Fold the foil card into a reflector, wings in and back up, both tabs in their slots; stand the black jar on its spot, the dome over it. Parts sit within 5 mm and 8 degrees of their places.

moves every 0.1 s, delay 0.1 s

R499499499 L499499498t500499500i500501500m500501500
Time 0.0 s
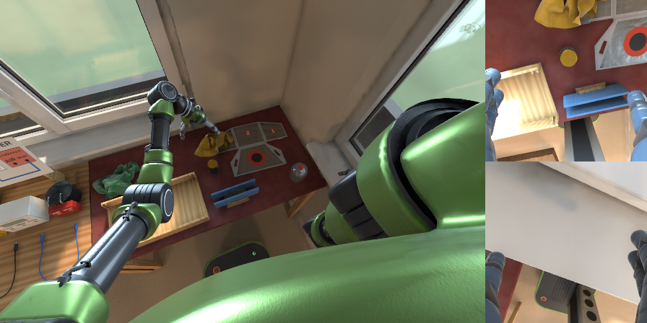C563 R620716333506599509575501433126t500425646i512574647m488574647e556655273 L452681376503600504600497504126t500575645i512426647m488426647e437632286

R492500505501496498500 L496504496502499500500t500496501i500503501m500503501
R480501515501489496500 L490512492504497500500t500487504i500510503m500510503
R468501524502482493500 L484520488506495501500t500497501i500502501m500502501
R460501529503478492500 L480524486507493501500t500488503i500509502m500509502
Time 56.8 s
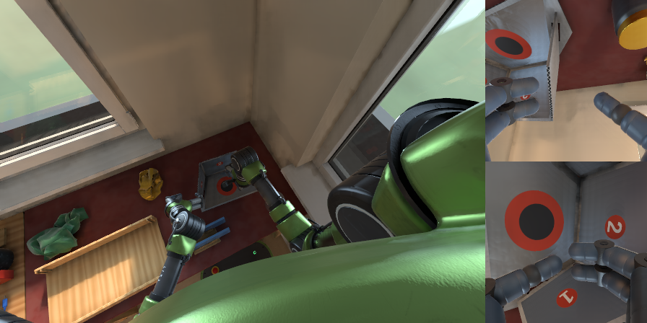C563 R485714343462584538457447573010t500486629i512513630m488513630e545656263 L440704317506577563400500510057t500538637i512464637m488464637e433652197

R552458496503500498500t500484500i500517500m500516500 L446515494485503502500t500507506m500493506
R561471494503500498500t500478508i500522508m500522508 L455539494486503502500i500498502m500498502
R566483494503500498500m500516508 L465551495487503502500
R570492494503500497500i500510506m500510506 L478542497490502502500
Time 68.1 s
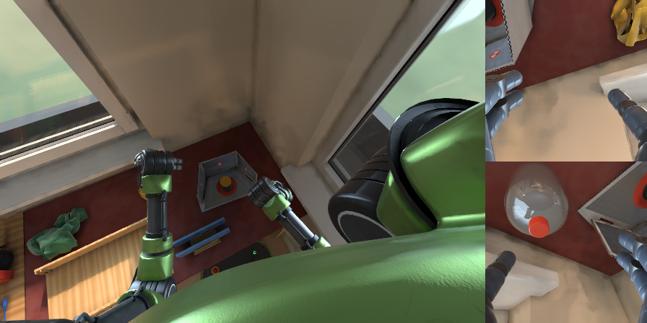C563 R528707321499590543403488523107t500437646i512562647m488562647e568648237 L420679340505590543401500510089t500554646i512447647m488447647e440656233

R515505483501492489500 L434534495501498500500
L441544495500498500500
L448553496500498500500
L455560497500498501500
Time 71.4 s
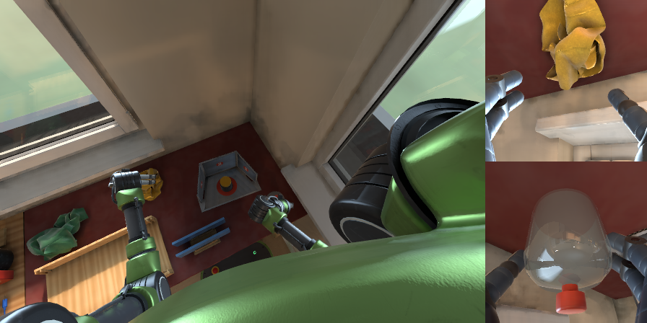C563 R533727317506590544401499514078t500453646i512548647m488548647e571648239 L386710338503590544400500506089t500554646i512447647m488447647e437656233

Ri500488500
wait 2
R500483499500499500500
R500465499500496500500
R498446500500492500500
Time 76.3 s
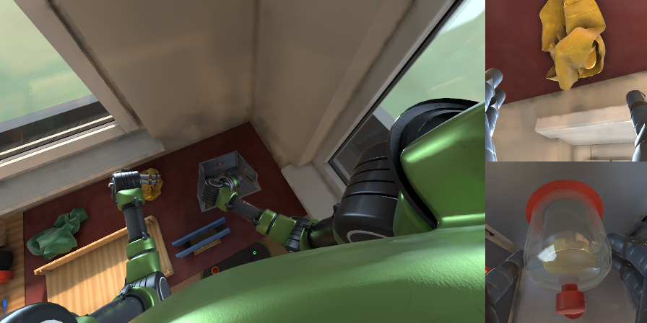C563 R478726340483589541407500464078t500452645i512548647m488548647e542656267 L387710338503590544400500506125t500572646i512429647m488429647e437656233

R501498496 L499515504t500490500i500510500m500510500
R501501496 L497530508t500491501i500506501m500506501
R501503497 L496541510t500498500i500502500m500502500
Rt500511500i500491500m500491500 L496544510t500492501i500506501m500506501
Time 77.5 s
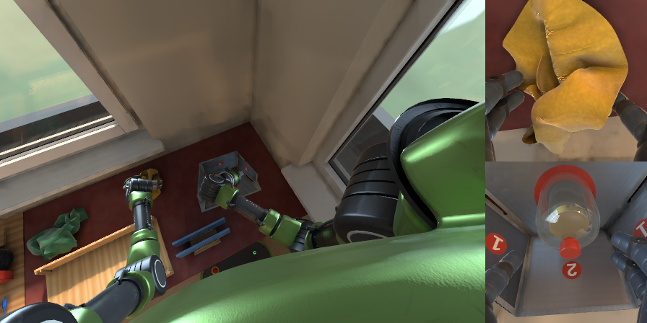C563 R480710339483589541407499463097t500443645i512557647m488557647e546656265 L385736342503590544400500506085t500550645i512449647m488448647e433654243

R556470499 Lt500495500i500505500m500504500
R564482499 Lt500495500i500505500m500505500
R568490498 Lt500495500i500505500
R570495498 L500499499t500495500i500505500m500505500
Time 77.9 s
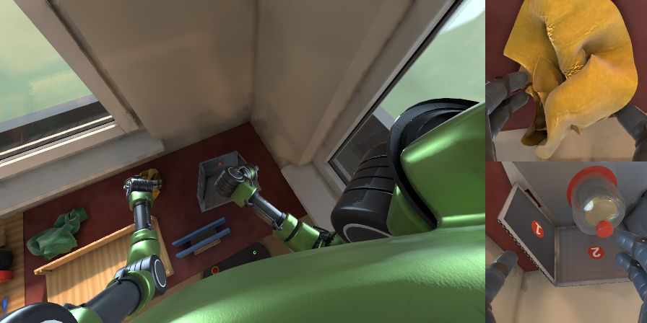C563 R496701339483590541407499463103t500439645i512560647m488560647e555655257 L385736342503590544400500506073t500544645i512454646m488453647e433654243

R570498498 Lt500495500i500505500m500505500
R570499499 Lt500495500i500505500m500505500
R570500498 Lt500495500i500505500m500505500
R566500498 Lt500495500i500505500m500505500
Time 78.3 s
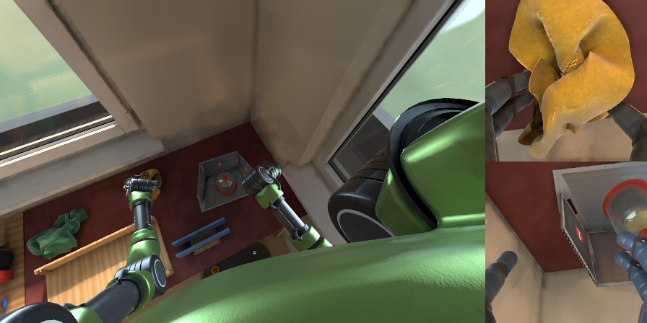C563 R517700339483590541407499463103t500439645i512560647m488560647e562651243 L385736342503590544400500506062t500538645i512460647m488458647e432654243

R549500498 Lt500495500i500505500m500505500
Lt500495500i500505500m500505500
R512499499 Lt500495500i500505500m500505500
Lt500495500i500505500m500505500
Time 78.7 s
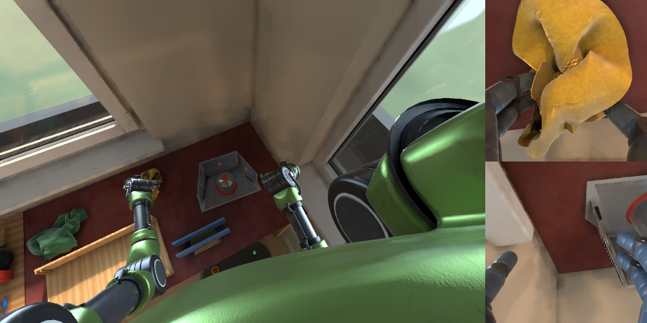C563 R531700339483590541407499463103t500439645i512560647m488560647e558648231 L385736343503590544400500506051t500533645i512465647m488464647e432654243

Lt500495500i500505500m500505500
R501500499 Lt500495500i500505500m500505500
Lt500495500i500505500m500505500
Lt500495500i500505500m500505500
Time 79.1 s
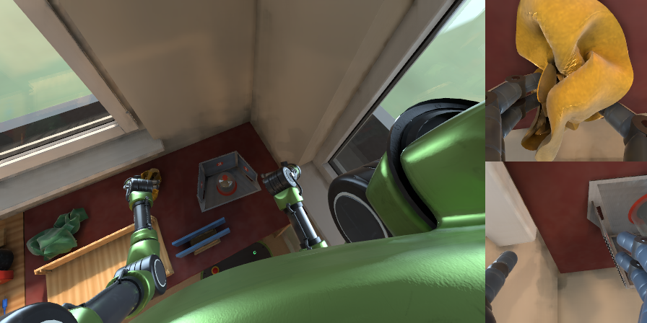C563 R532700339483589541407499463103t500439645i512560647m488560647e558647230 L385736342503590544400500506040t500527646i512471647m488469647e432654243

Lt500495500i500505500m500505500
Lt500495500i500505500m500505500
Lt500495500i500505500m500506500
Lt500495500i500505500m500506500
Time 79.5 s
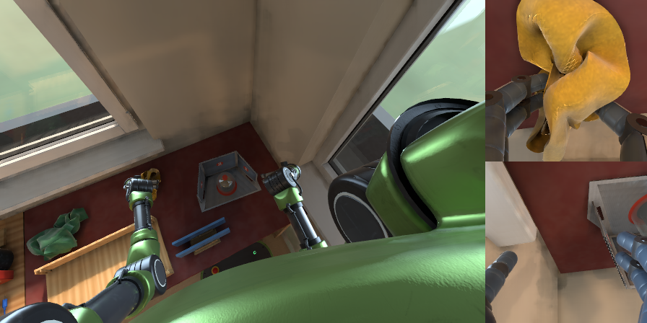C563 R532700339483589541407499464103t500439645i512560647m488560647e558647230 L385736342503590544400500506029t500522646i512476647m488475647e433654243

Lt500494500i500505500m500506500
Lt500494500i500505500m500506500
Lt500494500i500506500m500506500
Lt500494499i500506499m500507499
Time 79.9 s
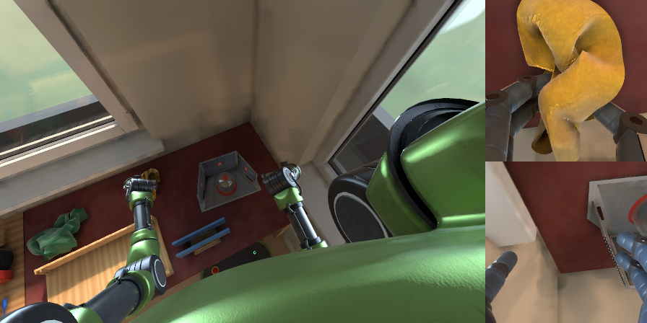C563 R532700339483589541407499464103t500439645i512560647m488560647e558647230 L385736342503590544400500506019t500516646i512481647m488480647e433654243

Lt500493499i500506499m500507499
Lt500494499i500506499m500507499
Lt500494500i500505500
Lt500494500i500505500m500506500
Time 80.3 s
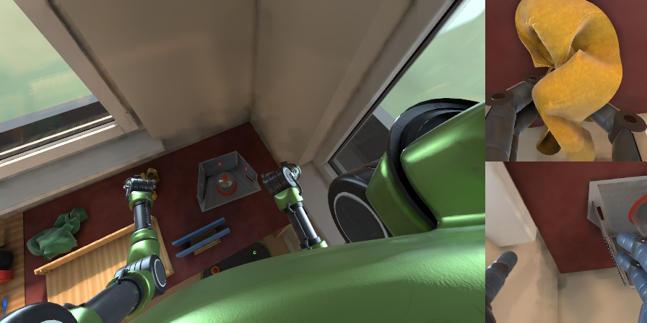C563 R532700339483589541407499464103t500439645i512560647m488560647e558647230 L385736342503590544400500506008t500511646i512486647m488486647e432654243

Lt500499500i500506500m500506500
Lt500500499i500507499m500507499
Li500508499m500509499
Li500508499m500509499
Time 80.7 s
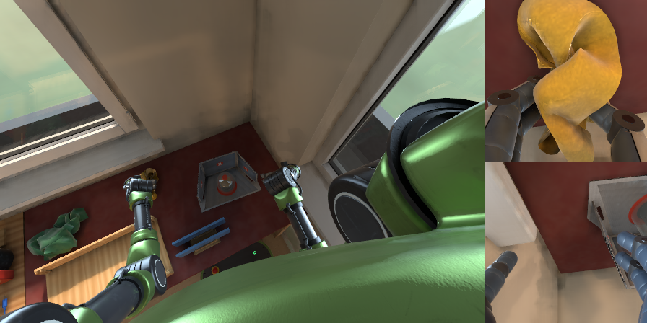C563 R532700339483589541407499464103t500439645i512560647m488560647e558647230 L385736343503590544400500506006t500512647i512489648m488489648e432654243

Li500508499m500509499
Li500509499m500509498
Lt500485494i500512495m500513494
Lt500472486i500521489m500522488
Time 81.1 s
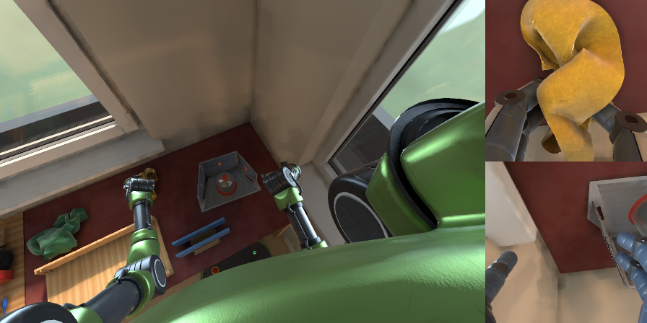C563 R532700339483589541407499464103t500439645i512560647m488560647e558647230 L384736343503590544400500506004t500514647i512493649m488493649e432654243

Lt500463477i500528482m500530482
hold
hold
L502486500i500527484
L505472500
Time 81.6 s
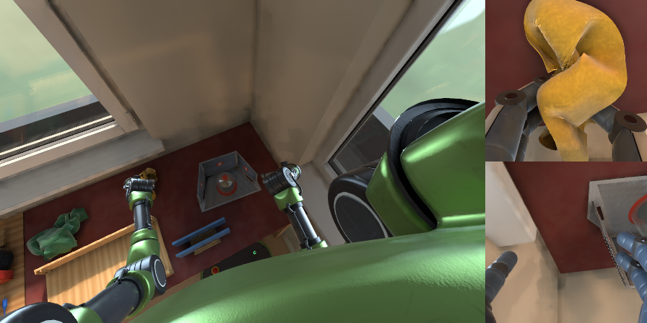C563 R532700339483589541407499464103t500439645i512560647m488560647e558647230 L385736343503590544400500506001t500512646i512494647m488493648e432654243

L511461503
L519459506
L532468510
L543479515
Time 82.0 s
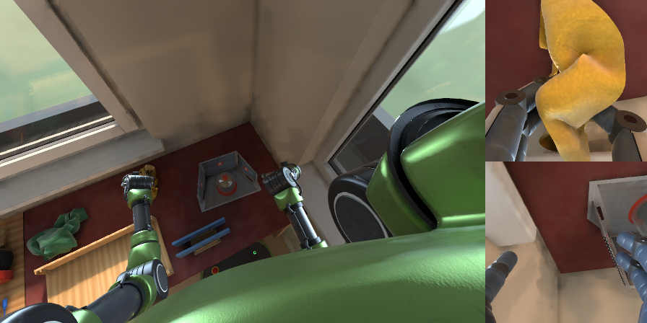C563 R532700339483589541407499464103t500439645i512560647m488560647e558647230 L387727343502590544400500506001t500512646i512494647m488493648e434655240

L551490518
L555497520
L557500520
L555502519
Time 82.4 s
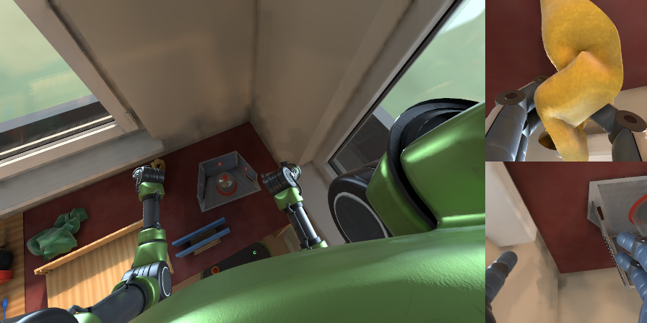C563 R532700339483589541407499464103t500439645i512560647m488560647e558647230 L401722348502590544400500506001t500512646i512494647m488493648e437655240

L541501514
hold
hold
hold
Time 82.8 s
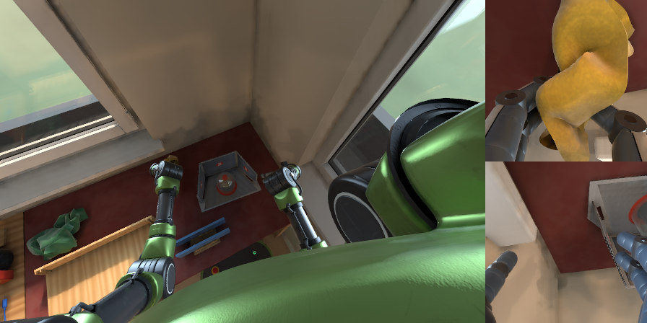C563 R532700339483589541407499464103t500439645i512560647m488560647e558647230 L415723353502590544400499506001t500512646i512494647m488493648e439654244

hold
hold
hold
L500511499
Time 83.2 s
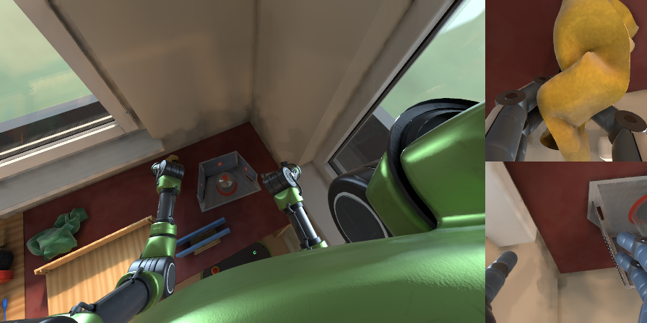C563 R532700339483589541407499464103t500439645i512560647m488560647e558647230 L415723354503590544400500506001t500512646i512494647m488493648e439654244

L500523499
L500533499
L500535499t500466479i500526485m500529483
L500527498t500480488i500512492m500514491
